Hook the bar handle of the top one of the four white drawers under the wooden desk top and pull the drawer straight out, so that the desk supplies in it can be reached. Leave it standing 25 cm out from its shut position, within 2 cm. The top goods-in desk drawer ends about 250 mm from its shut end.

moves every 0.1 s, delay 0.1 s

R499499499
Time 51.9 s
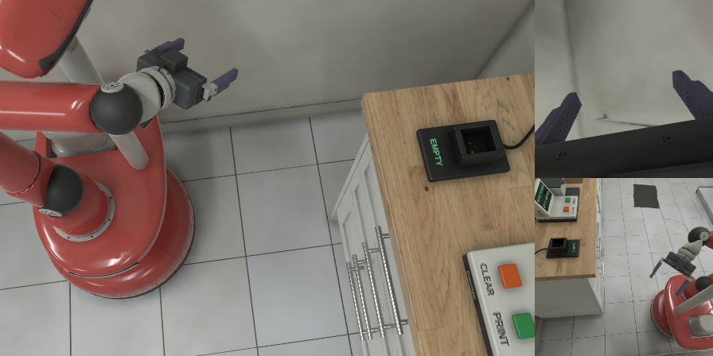C571 R477705378550551570417505556110e362691343

R502500494499500499500
R506501487497499498500
R512503476493499497500
R518504464490499496500
R522505457488498495500
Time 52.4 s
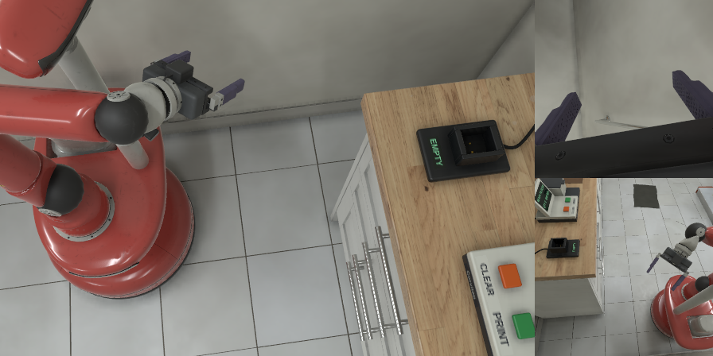C571 R481706370551554566417512554110e365691343

R524505454487498494497
R524505453486498493500
R525505453486498493487
R525506453486498494500
R525507454487498494486
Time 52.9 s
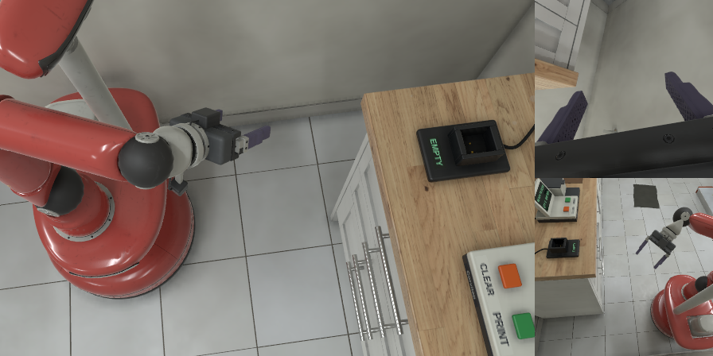C571 R495709344555564554417534545094e379689340

R526506454487498494500
R527506454486499494486
R527507454486499493500
R527507455487498493486
R528508456487498494500
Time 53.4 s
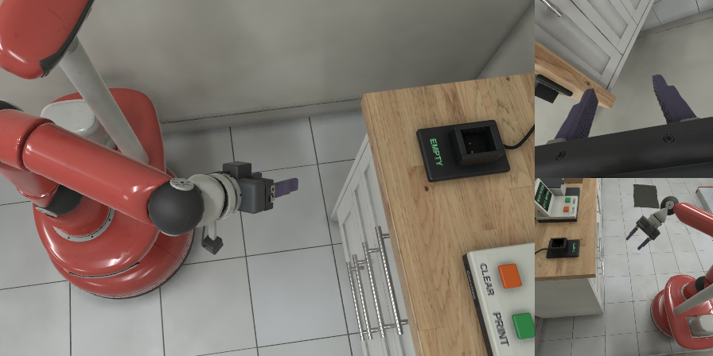C571 R510714319561569538421553530060e395690334

R529509457486499494487
R529509457486499493500
R530510459486498493492e531510488
R532512460486498494500
R533513464487498494500
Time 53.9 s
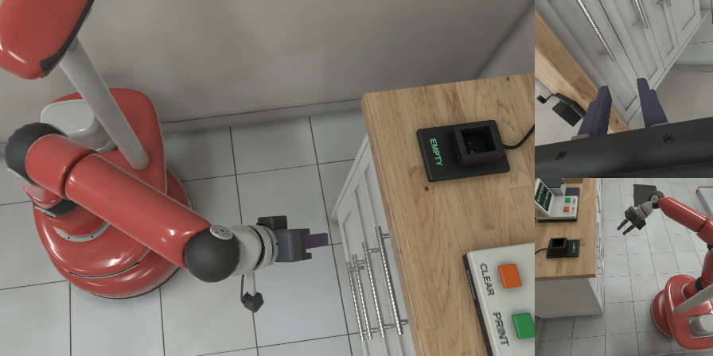C571 R528720293568570521427568509032e415696325

R533515468487498493500
R532517476488499493500
R526515486491499495500
R518511494494499497500
R509505499496500498500
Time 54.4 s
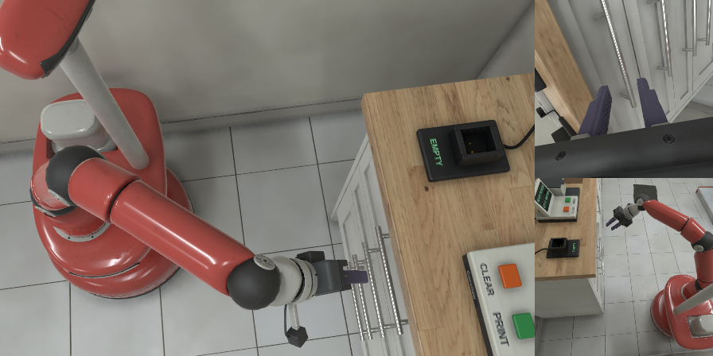C571 R543728280574567511434574493032e425701320

R502502502
hold
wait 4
R498498501
hold
hold
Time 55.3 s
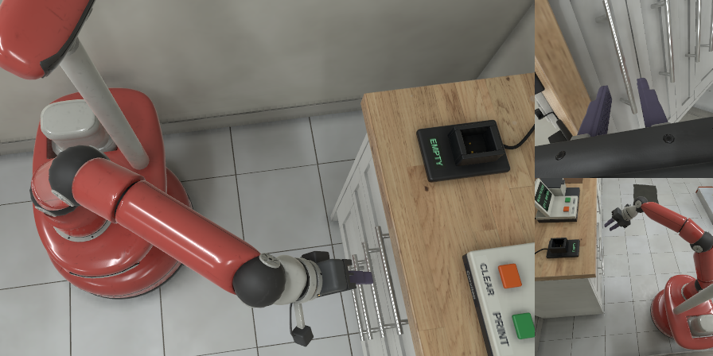C571 R544729281574566509434575492032e426702320

R499499501
hold
R500500501
R505504502
R511509503
R518515503
R522520504
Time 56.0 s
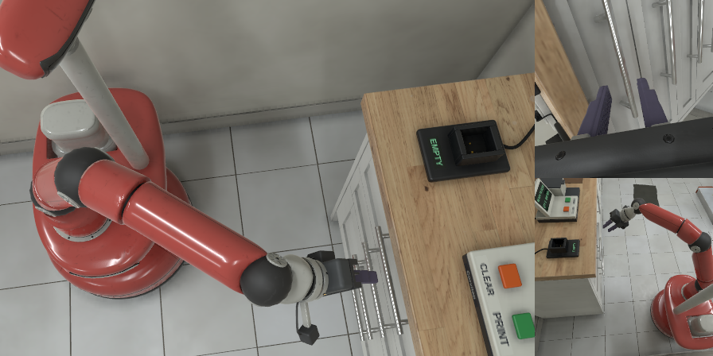C571 R548732281574566509434575492032e428703320

R524521504
R522518504
R518516503
R514513503
R510508502500500499500
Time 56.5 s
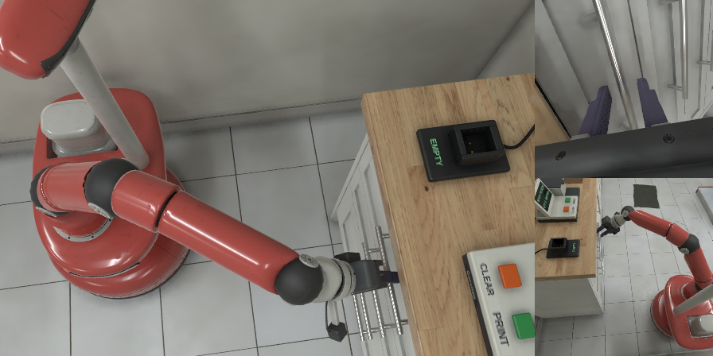C571 R560743283574566509434575492032e438710317

R506505502
hold
hold
R499498501500500500468
hold
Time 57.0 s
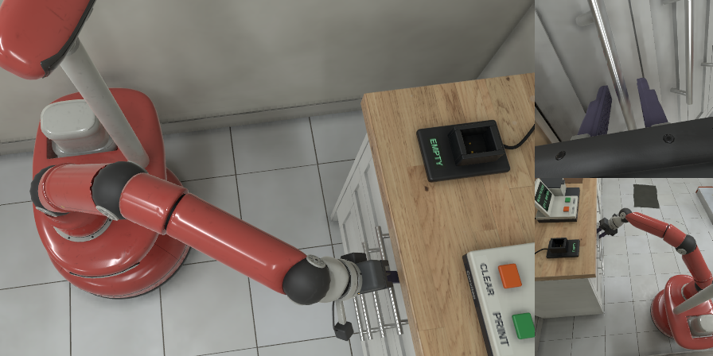C571 R563746283575566509435575492032e441712317

hold
hold
hold
hold
R494499500
R488499499
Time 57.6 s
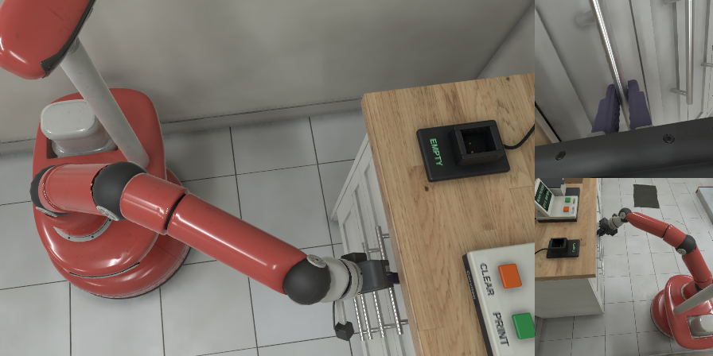C571 R563746283575566509435575492012e441712317

R478499498
R468499496
R459499495
R457499495
R456499495e471483508
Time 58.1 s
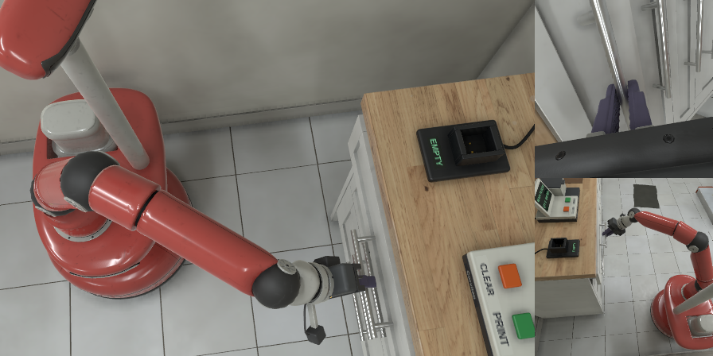C571 R547745281575565509435576491012e426702319

R457499495
R456499495
R457499495
R457499496
R457499496
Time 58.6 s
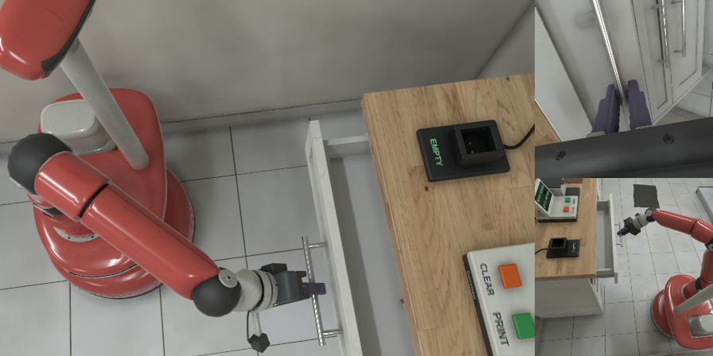C571 R526745278575565509435576491012e412695323

R459499496
R461499497
R466499497
R472499498
R481499500
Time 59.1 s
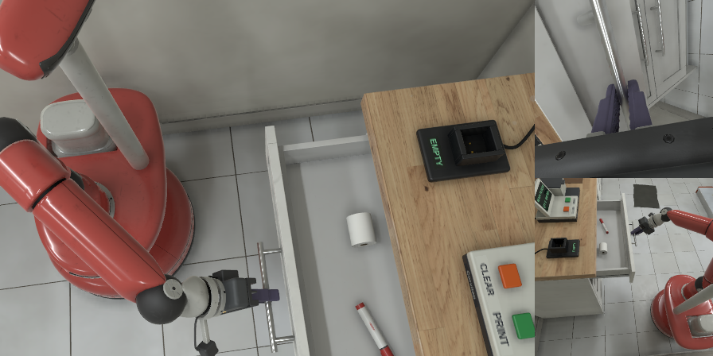C571 R505745275575565509435576491012e398691328

R487499501
hold
R498499502
hold
hold
R499499501500500500500
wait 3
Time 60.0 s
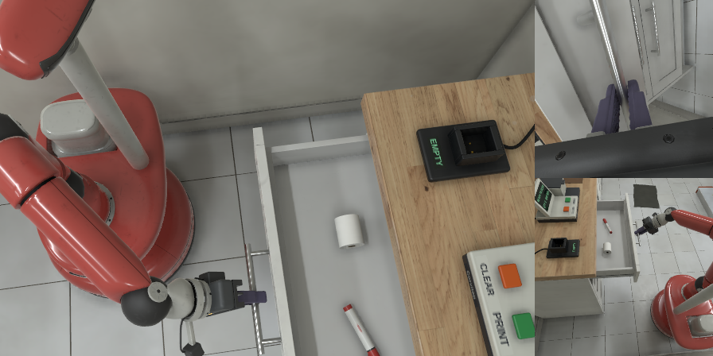C571 R501745275575566509435576491012e395690329

R499499501500500500522
R499499502
R500499502501500500500
hold
R500499500
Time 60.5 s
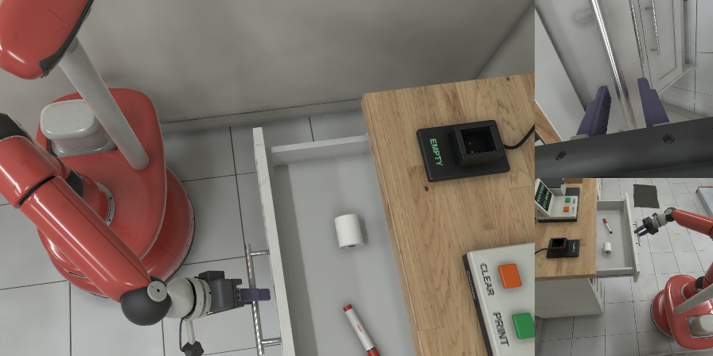C571 R501746275575566510435576492034e395690329

hold
R497497500
R492493500
R485487499
R477479498
R471474497500500500540
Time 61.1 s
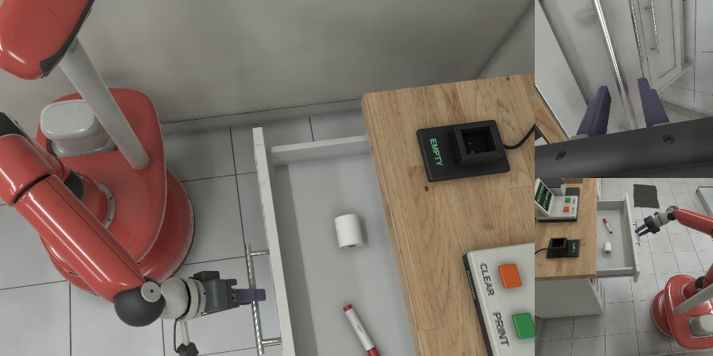C571 R496742275575566510435575492034e391690331

R469473496500500500540
R473476497500499500540
R480482498500500501540
R487488499500500500540
R494495500500500500529
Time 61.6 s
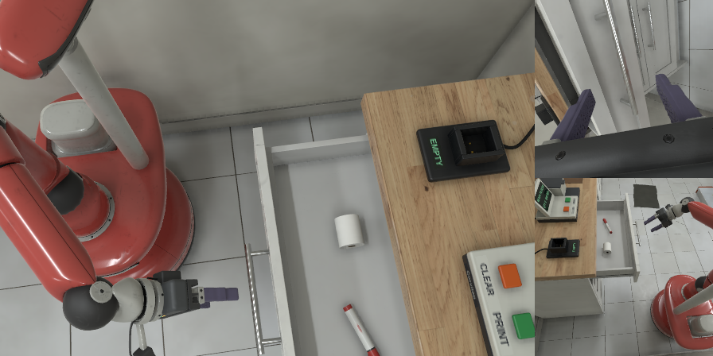C571 R483730273575566510435575492081e385689335

R498498500
hold
hold
hold
hold
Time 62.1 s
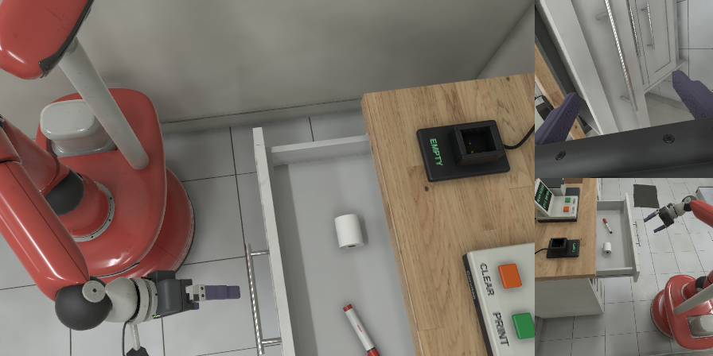C571 R482729273575566510435575492110e384689336

hold
hold
hold
hold
hold
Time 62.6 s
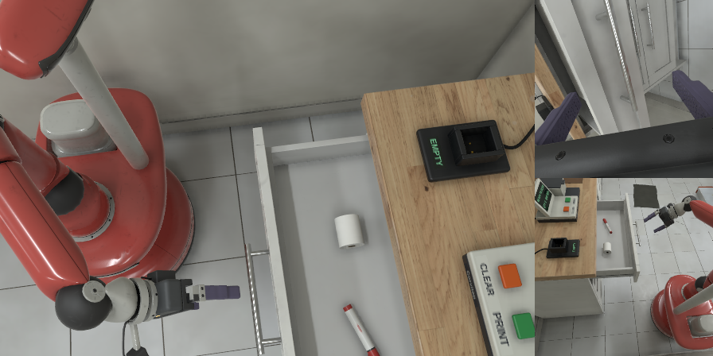C571 R482729273575566510435575492110e384689336

done
